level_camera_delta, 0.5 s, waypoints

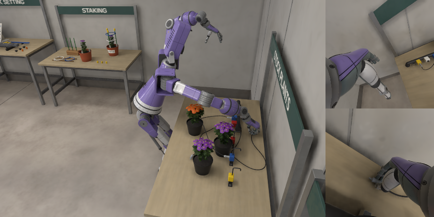R 595 1216 1499, 0 100 6, 97 2 -24, 9, tips 15 35 124, 24 58 126, 6 59 125, -10 41 63. L 372 705 2051, 0 100 0, -100 0 4, 96, tips 15 12 123, 21 -106 124, 4 -106 125, -13 -107 122. Base. Camera 1231, -3 54 84, 100 5 0

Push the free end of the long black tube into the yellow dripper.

R490440500504512506491t502515495i498491497m499492497r500500495 L501500499500500500500
